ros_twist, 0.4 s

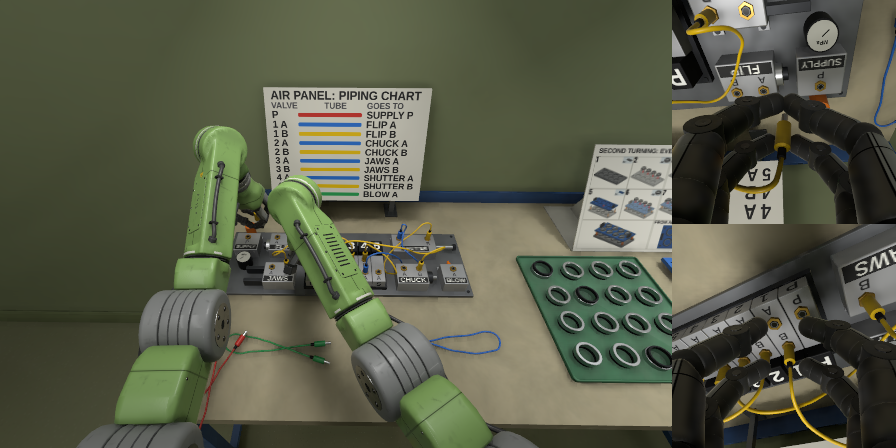R 599 47 116, 24 -10 -97, 40 91 0, 22, tips 19 -19 147, 18 19 146, -18 20 147, -18 -19 146. L 690 203 169, 26 -3 -96, 13 99 1, 0, tips 18 5 146, 18 -7 146, -18 -12 147, -18 11 147. Base. Head 0 46. Camera 116 2 741, 70 0 -72, 0 -100 0

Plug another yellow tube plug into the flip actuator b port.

right_twist: {linear: {x: -0.075, y: -0.010, z: 0.049}, angular: {x: -0.03, y: -0.05, z: 0.20}}
right_gripper: {position: 0.022}
right_thumb: {thumb_x: 0.000, thumb_y: 0.000, thumb_z: 0.000}
right_index: {index_x: 0.000, index_y: 0.000, index_z: 0.000}
right_middle: {middle_x: 0.000, middle_y: 0.000, middle_z: 0.000}
right_ring: {ring_x: 0.000, ring_y: 0.000, ring_z: 0.000}
left_twist: {linear: {x: 0.006, y: -0.024, z: -0.010}, angular: {x: 0.00, y: 0.01, z: -0.06}}
left_gripper: {position: 0.000}
left_thumb: {thumb_x: 0.000, thumb_y: 0.000, thumb_z: 0.000}
left_index: {index_x: 0.000, index_y: 0.000, index_z: 0.000}
left_middle: {middle_x: 0.000, middle_y: 0.000, middle_z: 0.000}
left_ring: {ring_x: 0.000, ring_y: 0.000, ring_z: 0.000}
cmd_vel: {linear: {x: 0.000, y: 0.000}, angular: {z: 0.000}}
head: {pan: 0.00, tilt: 0.00}
